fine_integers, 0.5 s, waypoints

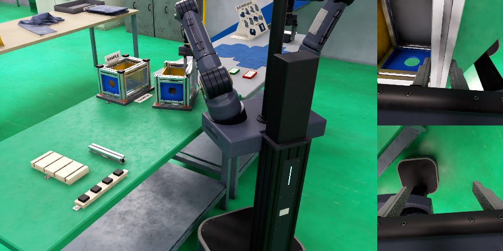R 332 -296 351, 0 0 -100, 0 -100 0, 110. L 518 127 187, -19 12 -97, -54 -84 0, 30. Base. Camera -1194 837 888, 81 -33 -49, -38 -92 0
33241,-29591,35115,-31406,3,31,11000,51786,12693,18712,-29361,8558,3315,2966,0,0,0

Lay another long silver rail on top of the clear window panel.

33264,-29607,35103,-31409,2,20,11000,51994,12582,16647,-29232,8527,3848,2050,6,-3,1
